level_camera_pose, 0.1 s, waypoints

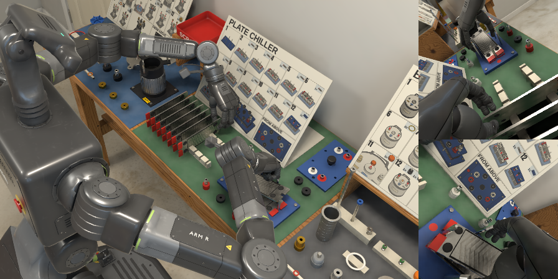R 147 1053 778, 13 98 -13, 70 0 72, 71, tips 14 4 125, 23 90 126, 6 89 125, -10 40 66, -21 39 60. L 30 1050 1011, -11 99 -9, -64 0 76, 14, tips 15 -33 124, 23 -61 125, 7 -61 126, -10 -40 66, -21 -39 59. Base. Camera 1103, 0 75 67, 100 0 0
R537763444513598487570500572071t500500500i500500500m500500500r500500500l500500500 L508763503489599491436500576014t500500500i500500500m500500500r500500500l500500500 B500500500

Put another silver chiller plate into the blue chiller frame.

R537763444512598488570500572067t501503500i500497500m500495501 L508762503489599491436500576014m500501500r500500499 B500501500
